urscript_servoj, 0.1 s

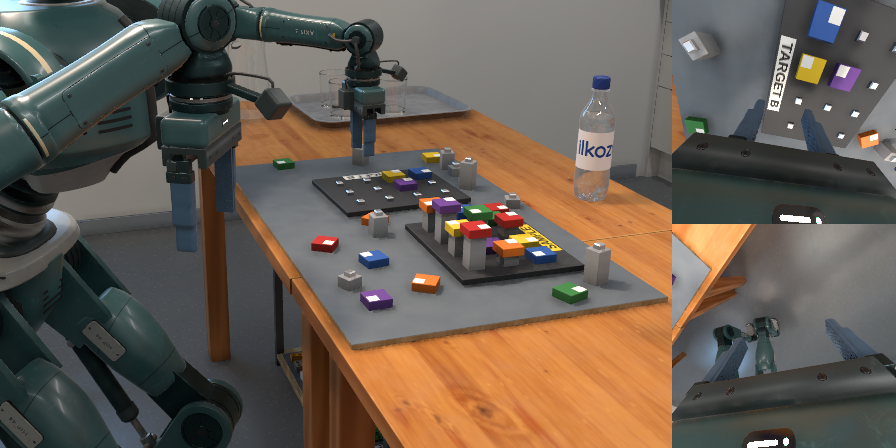R joints 82 71 -55 119 -78 115 -130, 355 -324 974, 0 0 -100, 0 -100 0, 110. L joints 92 90 -95 101 -91 87 43, 369 503 828, 0 0 -100, 54 -84 0, 52. Torso joints 280. Base. Camera 678 -1183 1308, -20 92 -35, 98 21 0
servoj([1.4305, 1.2441, -0.9580, 2.0791, -1.3640, 2.0093, -2.2742]) # right
rq_move(0) # right
servoj([1.5976, 1.5686, -1.6580, 1.7568, -1.5857, 1.5101, 0.7536]) # left
rq_move(134) # left
set_torso([0.280])
set_base([0.000, 0.000, 0.0000])

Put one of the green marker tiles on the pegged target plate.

servoj([1.4336, 1.2424, -0.9567, 2.0777, -1.3623, 2.0129, -2.2731]) # right
servoj([1.5988, 1.7648, -1.6524, 1.8562, -1.5936, 1.5231, 0.6684]) # left
set_torso([0.279])
set_base([0.000, 0.000, 0.0001])
